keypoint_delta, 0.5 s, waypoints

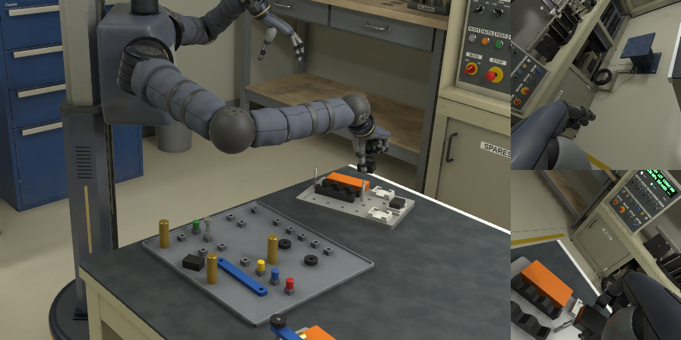R 299 680 1587, 14 99 7, 47 -13 87, 12, tips 15 28 124, 15 65 125, 6 45 63, -10 42 56, -22 42 50. L 93 546 2090, 0 100 0, -100 0 -3, 96, tips 15 12 123, 21 -106 124, 4 -106 125, -12 -107 122, -28 -104 102. Base. Camera 802, 1 41 91, 100 -3 0

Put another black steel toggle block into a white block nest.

R553554545513498512503500490t502522493i503479493m500500500r500499501l501500500 L500500500500500500500500500 B500500500
